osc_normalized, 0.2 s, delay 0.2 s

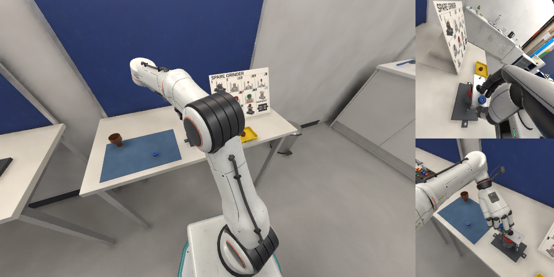R 593 80 146, 1 -8 -100, -26 -96 8, 36, tips 21 38 176, 34 96 178, 9 95 178, -14 58 88, -31 56 79. Camera 20 137 592, 68 -17 -72, -25 -97 0

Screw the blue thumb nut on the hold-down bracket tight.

[0.000, 0.003, -0.001, 0.022, 0.002, 0.161, 0.46, 0.000, 0.000, 0.000, 0.000, 0.000, 0.000, 0.000, 0.000, 0.000, 0.000, -0.001, 0.017, 0.002, 0.002, 0.008]
